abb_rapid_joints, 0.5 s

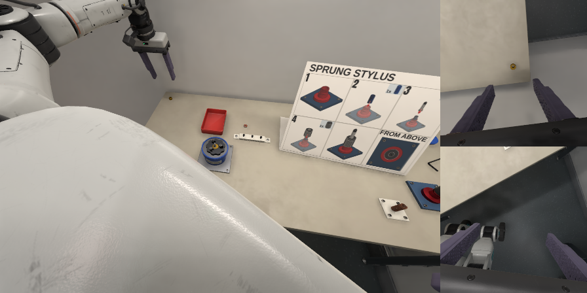R joints -18 117 27 132 -66 78 -126, 319 -299 179, 0 0 -100, -7 -100 0, 128. L joints 107 77 -109 63 -89 79 -162, 466 657 125, 16 10 -98, -53 85 -1, 75. Torso joints 382. Base. Head 40 54. Camera 126 47 492, 45 38 -81, 65 -76 0
T_ROB_R: MoveAbsJ [-18.5,117.1,27.1,131.6,-66.4,77.8,-126.1], vmax, fine, tool0;
T_ROB_R: g_MoveTo 128.0;
T_ROB_L: MoveAbsJ [107.5,76.7,-109.1,62.9,-88.6,79.5,-162.0], vmax, fine, tool0;
T_ROB_L: g_MoveTo 74.5;
Set_torso [382.4];
Set_base [0.0,0.0,0.0];
Set_head [40.2,53.8];

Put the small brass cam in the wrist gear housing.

T_ROB_L: MoveAbsJ [107.2,76.1,-109.0,61.5,-88.6,79.0,-163.9], vmax, fine, tool0;
Set_base [0.1,-0.1,0.0];
Set_head [40.1,53.8];
